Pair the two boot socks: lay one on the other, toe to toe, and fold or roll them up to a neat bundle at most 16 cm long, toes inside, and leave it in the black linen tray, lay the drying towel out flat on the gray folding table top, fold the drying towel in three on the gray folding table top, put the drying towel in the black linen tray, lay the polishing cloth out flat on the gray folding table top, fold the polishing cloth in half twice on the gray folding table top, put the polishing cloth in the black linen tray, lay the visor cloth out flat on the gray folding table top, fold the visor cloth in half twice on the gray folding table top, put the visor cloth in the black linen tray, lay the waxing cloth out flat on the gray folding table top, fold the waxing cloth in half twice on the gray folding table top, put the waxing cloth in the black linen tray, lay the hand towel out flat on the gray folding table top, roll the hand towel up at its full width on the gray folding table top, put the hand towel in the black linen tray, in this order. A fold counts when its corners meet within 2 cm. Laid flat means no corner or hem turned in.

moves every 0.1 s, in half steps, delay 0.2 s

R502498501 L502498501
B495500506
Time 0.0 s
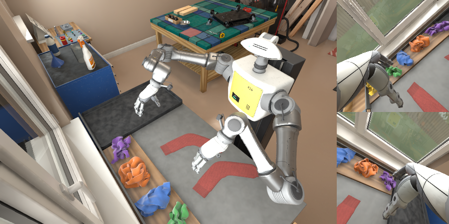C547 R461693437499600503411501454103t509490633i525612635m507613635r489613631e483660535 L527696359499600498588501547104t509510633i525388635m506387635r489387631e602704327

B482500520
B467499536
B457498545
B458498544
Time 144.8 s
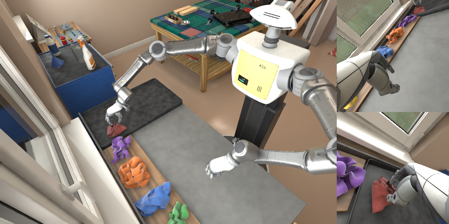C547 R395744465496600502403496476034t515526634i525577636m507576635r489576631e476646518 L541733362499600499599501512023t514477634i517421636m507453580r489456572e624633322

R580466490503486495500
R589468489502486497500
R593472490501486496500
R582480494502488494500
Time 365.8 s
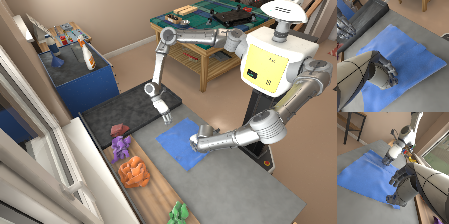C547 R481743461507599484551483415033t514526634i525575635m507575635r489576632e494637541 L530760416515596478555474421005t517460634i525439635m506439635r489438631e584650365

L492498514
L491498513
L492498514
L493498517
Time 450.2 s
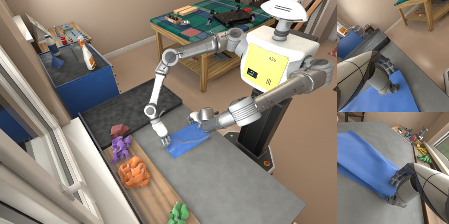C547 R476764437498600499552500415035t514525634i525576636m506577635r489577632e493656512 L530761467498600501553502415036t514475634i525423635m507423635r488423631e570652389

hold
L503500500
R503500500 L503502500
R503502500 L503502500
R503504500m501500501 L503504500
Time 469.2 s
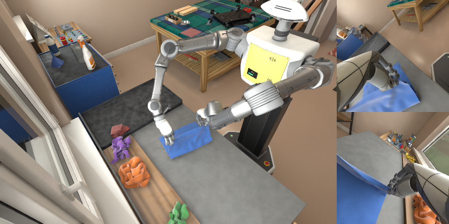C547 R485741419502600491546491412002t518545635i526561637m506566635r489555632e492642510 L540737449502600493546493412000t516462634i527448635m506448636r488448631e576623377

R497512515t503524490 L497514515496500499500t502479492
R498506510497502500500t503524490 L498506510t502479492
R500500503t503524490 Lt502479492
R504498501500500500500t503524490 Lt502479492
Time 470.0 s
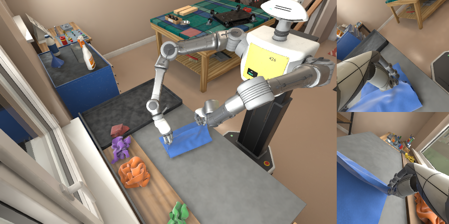C547 R483744423503599488546488412002t518545635i526561637m506566635r489555632e492647514 L538740452503599490546490412000t516462634i527448635m506448636r488448631e572624384

R498508510497500498500t503524490 L498508510497500498500t502479492
R494512515496500499500t503524490 L494514515497500498500t502479492
R493512517496500499500t503524490 L493516517496500499500t502479492
R494512515497500498500t503524490 L494514515494500498500t502479492
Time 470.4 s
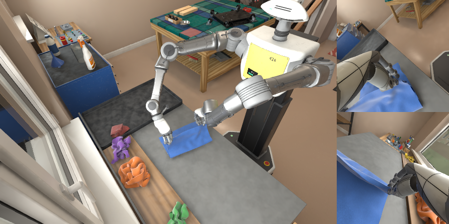C547 R482746424505599487546486412002t518545635i526561637m506566635r489555632e492649515 L537741454505599489546488412000t516462634i527448635m506448636r488448631e571624386

R496512517495500497500t503524490 L494514515t502479492
R496514517494500498500t503524490 L496514517496500499500t502479492
R496514517496500499500t503524490 L495516518496500499500t502479492
R496514517497500498500t503524490 L492514519496500499500t502479492
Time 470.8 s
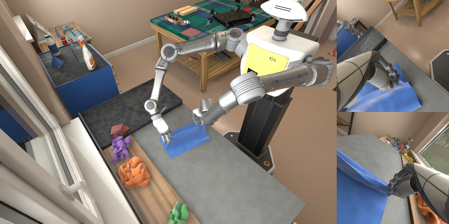C547 R480749428506598483545482413002t518546635i526561637m506566635r489555632e492653518 L535745457506599486546485413000t516462634i527448635m506448636r488448631e568625393

R494514515497500498500t503524490 L495516518495500497500t502479492
R494514515496500499500t503524490 L496514517494500498500t502479492
R494512515496500499500t503524490e503520502 L496514517496500499500t502479492
R493514517494500498500t503524490 L493514517496500499500t502479492
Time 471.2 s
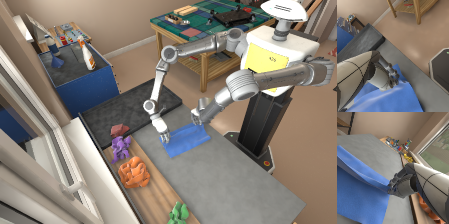C547 R479752431508598480545479413002t518546635i526561637m506566635r489555632e493657521 L533749461508598482545480413000t516462634i527448635m506447636r488448631e565627400

R496514517t503524490 L495514518496500499500t502479492
R496514517497500498500t503524490 L492514519496500499500t502479492
R493514517495500497500t503524490 L495516518497500498500t502479492e493524527
R496514517494500498500t503524490 L494514515495500497500t502479492
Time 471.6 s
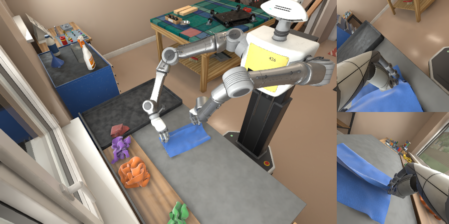C547 R477756434509597477545475414002t518546635i526561637m506566635r489555632e494661523 L532752464509597479545477414000t516462634i527448635m506447636r488448631e563629408

R496514517496500499500t503524490 L494514515494500498500t502479492e494524525
R495512518497500498500t503524490 L493514517496500499500t502479492
R495512518495500497500t503524490 L493514517496500499500t502479492
R496514517494500498500t503524490 L496514517494500498500t502479492
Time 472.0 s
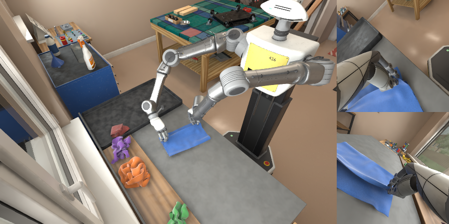C547 R475759437511596474545471415001t518546635i526561637m506566635r489555632e495665525 L530756468511596475545473415000t516462634i527448635m506447636r488448631e561632414

R496512517496500499500t503524490 L493512517494500498500t502479492
R497510515497502498500t503524490 L494510515t502479492
R499508512497500498500t503524490 L496508512498500499500t502479492e498524510
R500506507t503524490 L498504506497500500500t502479492
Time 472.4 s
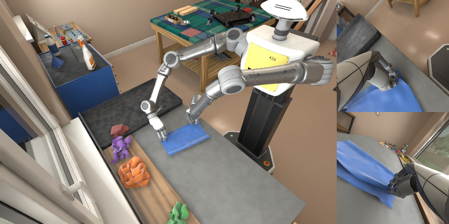C547 R473762441513595470544468416001t518546635i526561637m506566635r489555632e496669527 L528759471513595472544469416000t516462634i527448635m506447636r488448631e560635421

Rt503524490 Lt502479492
Rt503524490 Lt502479492
Rt503524490 Lt502479492
Rt503524490 Lt502479492
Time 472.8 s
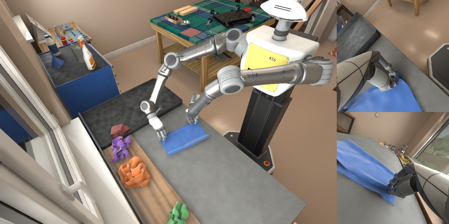C547 R473763442514594469544466417001t518546635i526561637m506566635r489555632e497671527 L527760473513595471544468416000t516462634i527448635m506447636r488448631e560637423

Rt503524490 Lt502479492
Rt503524490 Lt502479492
R502496501t502520492i497486495m500495498r500503500 L503498502t502482494i495509496m500505496r500498501
R502496504t499502497i499500498m500503499r500512501 L502498504t500496498i498496500m501491499r500491501e499514494
R501496506t497481500i499514499m500513500r500518501 L501496506t498512500i499478501m501477500r500479501
R501496506t496475500i499513499m500515500r500520500 L501496506t497519500i500474500m500473500r500476500
R499492504t496474500i500519499m500513500r500512499 L501494506t497520501i500477500m500480500r500484499e499514494
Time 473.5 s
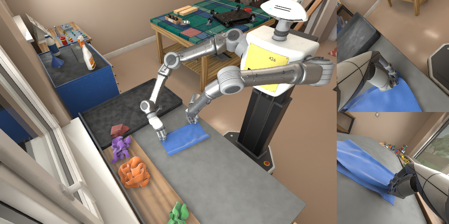C547 R473763443514594469544466417004t518545634i525563636m507568635r489562632e497671527 L527760473513595471544468416001t517461633i525445635m506443635r488443632e560638423

R500494507t498485499i500511499m500505500r500510499 L501494506t498510500i499488499r500490499
R500496507t498490499i500506500 Lr500493499
R501494506t499494499i500501500 L500496503r500495500
R500494503 L500494503
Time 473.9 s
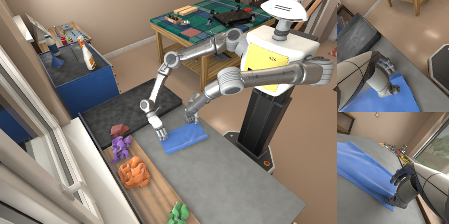C547 R472762444514594469544466417044t514521634i525582635m507582635r489580632e497671528 L526759474513595471544468416045t514480634i525419635m507419636r488422631e560638422

Rt500497500
Rt500502501
Rt500503501
Rt501504501
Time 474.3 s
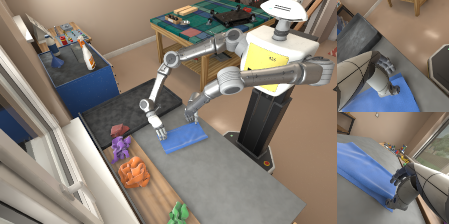C547 R472762444514594469544466417049t513516633i525582635m507582635r489582631e496670529 L526759475513595471544468416046t514480634i525418635m507419636r488418631e560638423

hold
Rt500501500
hold
R503492500 L503494500502500501500e500512486
R504484498503500502500 L503484500504500501500
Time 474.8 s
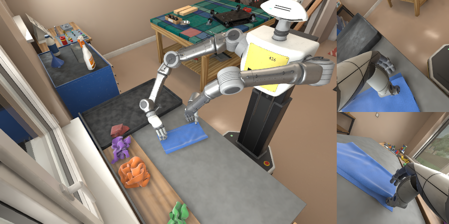C547 R472762444514594469544466417045t514520634i525582635m507582635r489582631e496670529 L526759475513595471544468416046t514480634i525418635m507419636r488418631e560638423

R505474496507500505500 L502476497508500503500
R508468496511500505500 L505470493511500505500e503498451
R510470492513500506500 L505474489513500506500
R511482491514500508500 L505484486514500508500
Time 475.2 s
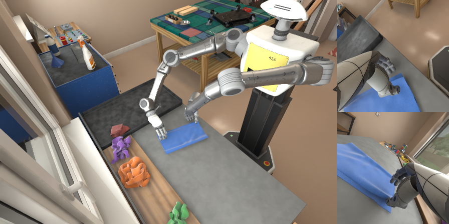C547 R472759444512595471544469416045t514520634i525582635m507582635r489582631e496667529 L526756475512596473544471415046t514480634i525418635m507419636r488418631e560637419

R512492489514500508500 L506492485514500508500e512524438
R514496488514500508500 L508496479514500508500
R519496484514500508500 L508498471515500506500
R524498480515500506500 L510500468515500506500
